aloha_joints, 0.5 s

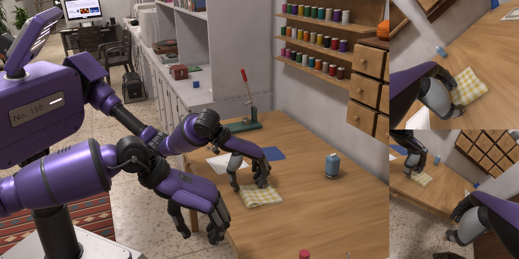R joints 98 27 -83 76 78 -61 16, 971 -125 147, 0 0 -100, 82 57 0, 46, tips 27 46 218, 37 118 220, 7 118 219, -22 119 212, -49 122 191. L joints 55 5 -20 84 -13 -106 50, 951 316 29, 0 0 -100, -75 -66 0, 74, tips 26 -31 218, 37 -132 219, 7 -132 219, -22 -133 213, -48 -136 191. Torso joints 315. Camera 1422 -812 860, -48 77 -42, 86 50 -9
[0.967, 0.083, -0.347, 1.470, -0.219, -1.854, 0.865, 0.44, 0.026, -0.031, 0.218, 0.037, -0.132, 0.219, 0.007, -0.132, 0.219, -0.022, -0.133, 0.213, -0.048, -0.136, 0.191, 1.705, 0.479, -1.444, 1.328, 1.366, -1.060, 0.272, 0.27, 0.027, 0.046, 0.218, 0.037, 0.118, 0.220, 0.007, 0.118, 0.219, -0.022, 0.119, 0.212, -0.049, 0.122, 0.191, 0.315]

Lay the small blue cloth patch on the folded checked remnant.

[1.017, 0.093, -0.326, 1.481, -0.207, -1.902, 0.825, 0.36, 0.026, -0.038, 0.218, 0.037, -0.126, 0.219, 0.007, -0.124, 0.220, -0.022, -0.126, 0.213, -0.048, -0.129, 0.191, 1.705, 0.478, -1.444, 1.328, 1.365, -1.060, 0.272, 0.27, 0.027, 0.046, 0.217, 0.037, 0.118, 0.220, 0.007, 0.118, 0.219, -0.022, 0.119, 0.212, -0.049, 0.122, 0.191, 0.315]
